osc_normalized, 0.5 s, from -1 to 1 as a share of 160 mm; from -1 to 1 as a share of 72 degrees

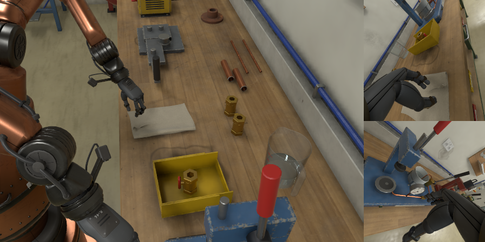R 612 3 277, 0 0 -100, 100 0 0, 81, tips 13 -10 103, 18 89 104, 3 90 105, -11 90 102. L 209 439 73, 0 -1 -100, -100 -5 0, 28, tips 12 -19 104, 20 -60 106, 5 -60 105, -8 -34 56. Camera 844 -148 827, -43 59 -69, 80 59 1

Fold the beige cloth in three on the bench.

[0.000, 0.000, 0.000, 0.000, 0.000, 0.000, -1.00, 0.000, 0.000, 0.000, 0.000, 0.000, 0.000, 0.000, 0.000, 0.000, 0.000, 0.000, 0.000, -0.054, 0.056, 0.041, 0.001, -0.001, 0.473, 0.31, 0.000, 0.000, 0.000, 0.000, 0.000, 0.000, 0.000, 0.000, 0.000, 0.000, 0.000, 0.000]
